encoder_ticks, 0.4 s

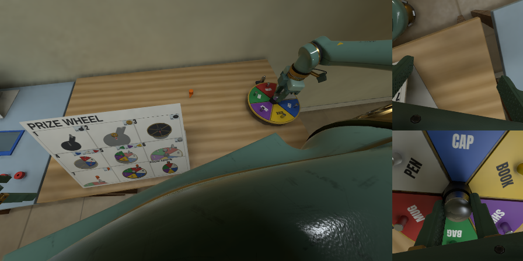R joints 14 91 -36 99 -114 72 -72, 337 -541 78, 0 0 -100, -88 47 0, 32. L joints 15 89 -27 112 108 -88 1, 351 471 126, 0 0 -100, 74 67 0, 110. Torso joints 353. Base. Camera 116 -25 567, 39 -17 -90, -40 -91 0
2204,3086,1636,3176,753,2872,1227,32,2223,3061,1740,3320,3279,1049,2057,110,353,0,0,2048

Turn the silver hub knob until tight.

2208,3081,1636,3172,749,2878,1851,24,2225,3058,1741,3319,3279,1045,2059,110,353,0,0,2048
